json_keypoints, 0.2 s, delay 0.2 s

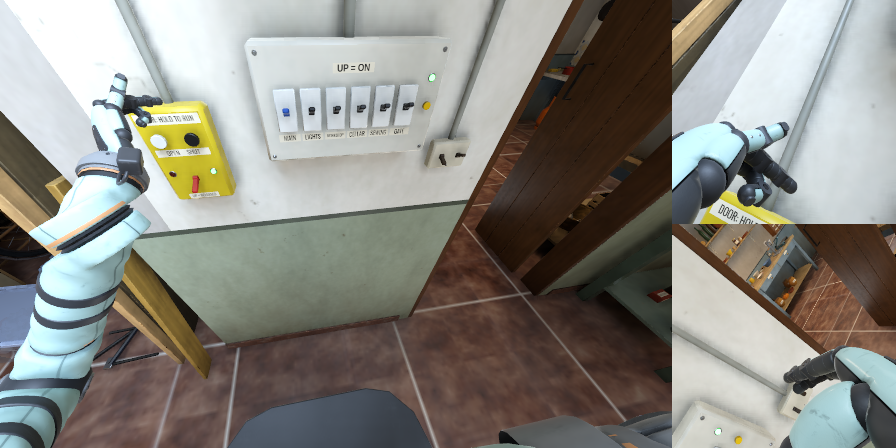R 291 -399 1501, 81 59 -7, 52 -76 -38, 81, tips 13 -10 103, 18 89 104, 3 90 105. L 493 187 1389, 84 -54 2, -45 -71 -54, 0, tips 41 -74 76, 12 -54 107, 5 -37 62. Camera 87 -15 1500, 71 -12 -69, -16 -99 0
{"right": {"points": [194.1, -469.5, 1510.1, 264.7, -360.7, 1520.3, 317.0, -437.5, 1481.8], "thumb": [12.6, -10.3, 103.3], "index": [17.8, 89.0, 104.3], "middle": [3.4, 89.6, 105.3]}, "left": {"points": [392.2, 251.9, 1386.4, 488.6, 179.9, 1383.1, 497.6, 194.1, 1394.0], "thumb": [40.6, -74.5, 75.6], "index": [12.1, -54.0, 107.3], "middle": [4.9, -36.8, 62.2]}}

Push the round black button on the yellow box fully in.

{"right": {"points": [194.0, -469.9, 1510.0, 264.6, -361.0, 1520.3, 317.0, -437.8, 1481.8]}, "left": {"points": [399.0, 229.9, 1343.5, 511.2, 186.3, 1347.4, 515.2, 202.2, 1358.9], "thumb": [26.1, -35.5, 65.6], "index": [9.1, -47.8, 106.0], "middle": [5.2, -36.5, 62.9]}}
